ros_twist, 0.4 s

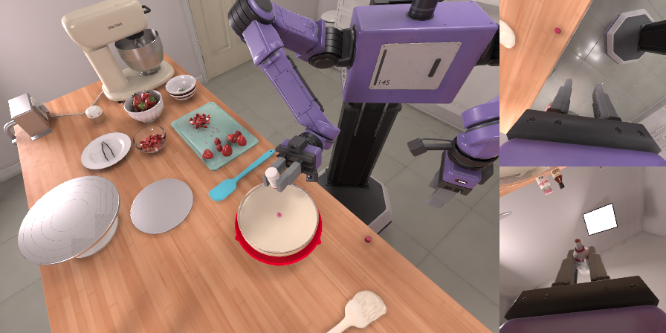R 564 -358 1139, 86 -49 13, 47 86 19, 25. L 517 -3 1065, 0 0 -100, -94 34 0, 40. Camera 883 -318 1593, -61 -17 -78, -15 98 -10

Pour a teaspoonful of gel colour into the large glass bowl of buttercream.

right_twist: {linear: {x: -0.002, y: -0.015, z: -0.006}, angular: {x: 0.46, y: -0.09, z: 0.05}}
right_gripper: {position: 0.018}
left_twist: {linear: {x: 0.000, y: 0.000, z: 0.000}, angular: {x: 0.00, y: 0.00, z: 0.00}}
left_gripper: {position: 0.040}
